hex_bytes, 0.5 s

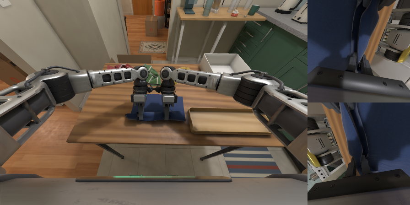R 62 460 243, -1 81 -59, 1 59 81, 15. L -62 460 245, -1 81 -59, -2 -59 -80, 15. Base. Head 0 54. Camera 1338, 0 81 58, 100 0 0

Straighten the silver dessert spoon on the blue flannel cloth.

8007B783DA9B7F27F4E348018428425837FE800E3D800800800800800
